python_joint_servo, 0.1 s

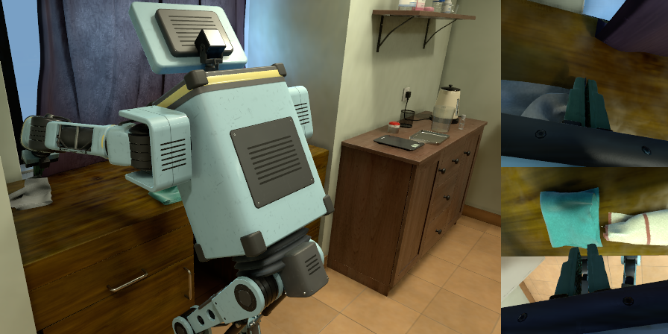R joints 104 45 -75 129 87 -80 81, 390 -102 891, 0 34 -94, 1 -94 -34, 9. L joints 118 25 -110 48 86 -43 31, 788 292 825, 56 0 -83, 1 -100 0, 2. Torso joints 367. Base. Camera -728 745 1399, 64 -69 -36, -72 -69 4
right.servo_j([1.822, 0.793, -1.304, 2.256, 1.519, -1.398, 1.422])
right.gripper.move(0.009)
left.servo_j([2.064, 0.443, -1.922, 0.834, 1.499, -0.750, 0.535])
left.gripper.move(0.002)
torso.move(0.367)
base.move(0.000, 0.000, 0.000)

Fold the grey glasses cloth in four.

right.servo_j([1.831, 0.782, -1.309, 2.257, 1.489, -1.403, 1.411])
right.gripper.move(0.030)
left.servo_j([2.090, 0.453, -1.926, 0.878, 1.482, -0.768, 0.571])
left.gripper.move(0.004)
